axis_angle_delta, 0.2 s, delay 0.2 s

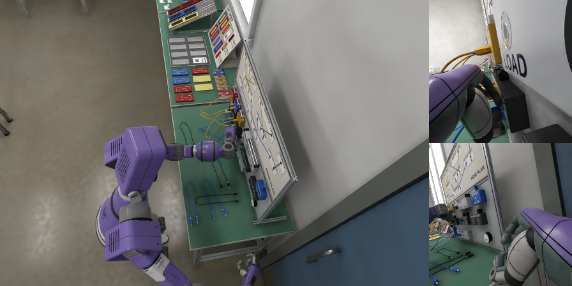R 474 -265 120, -10 86 -50, 80 37 47, 12, tips 18 28 106, 18 66 108, 6 43 74, -10 40 66. L 591 438 154, 46 44 -77, 4 -88 -48, 1, tips 11 -34 106, 19 -56 109, 6 -45 63, -11 -43 56. Base. Camera 167 -446 1576, 17 50 -85, 98 -19 8

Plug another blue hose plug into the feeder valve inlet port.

right position: 0.1 0.0 0.0; gripper: 1.2; thumb: 0.0 0.0 0.0; middle: 0.0 0.0 -0.1; ring: 0.0 0.0 -0.1
left position: 0.2 0.1 -0.1; rotation: -0.05 -0.58 -0.81 0.1; gripper: 1.2; thumb: 0.5 0.6 0.1; index: -0.1 -1.0 -0.1; middle: 0.0 0.1 0.6; ring: 0.1 0.2 0.6
base: 0.0 0.0 0.0
